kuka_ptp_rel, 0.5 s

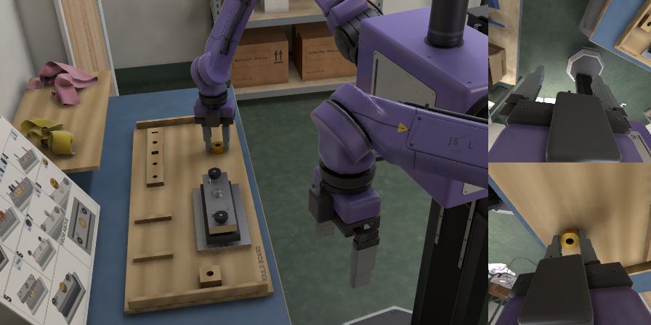R joints 158 44 -16 123 -51 -42 -33, 374 -405 31, 0 0 -100, 90 -44 0, 36. L joints 154 66 46 120 -24 -116 84, 401 286 269, 0 0 -100, 0 -100 0, 94. Torso joints 730. Base. Camera 707 806 837, -26 -78 -57, -94 35 -5

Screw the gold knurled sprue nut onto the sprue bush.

R: PTP_REL {A1 3.80, A2 -0.72, A3 -0.93, A4 0.76, A5 3.08, A6 -2.74, A7 -1.08}
R: GRIP(26.2)
